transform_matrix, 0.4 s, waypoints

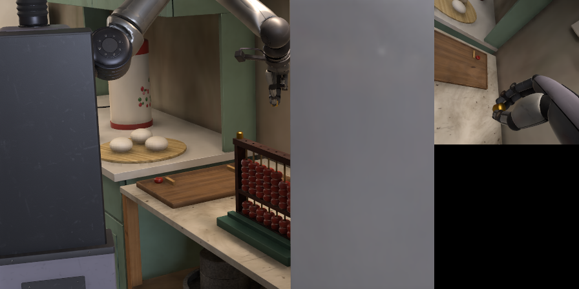R 94 -558 280, 0 0 -100, 93 -37 0, 8, tips 12 29 104, 20 49 105, 5 50 105, -8 36 47. Base. Camera -1583 -54 628, 95 -20 -25, -22 -98 -3
matrix: 0.374 0.927 -0.002 0.094 0.927 -0.374 -0.002 -0.558 -0.003 -0.001 -1.000 0.280; gripper: 0.008; thumb: 0.012 0.029 0.104; index: 0.020 0.049 0.105; middle: 0.005 0.050 0.105; ring: -0.008 0.036 0.047
base: 0.000 0.000 0.000

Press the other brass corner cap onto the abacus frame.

matrix: 0.611 0.791 -0.006 0.017 0.791 -0.611 0.004 -0.544 0.000 -0.007 -1.000 0.282; gripper: 0.000; thumb: 0.014 0.039 0.101; index: 0.019 0.043 0.103; middle: 0.005 0.045 0.104
